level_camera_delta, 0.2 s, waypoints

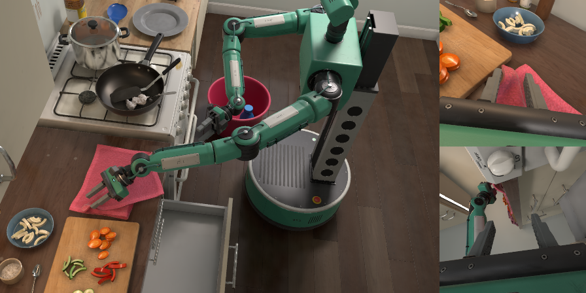R 34 1420 1186, -69 11 -72, 16 99 -1, 57. L -332 1367 823, -78 45 -44, -50 -1 87, 36. Camera 2291, 6 78 62, 100 -8 0

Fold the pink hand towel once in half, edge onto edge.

R500500500 L501497501500500499500
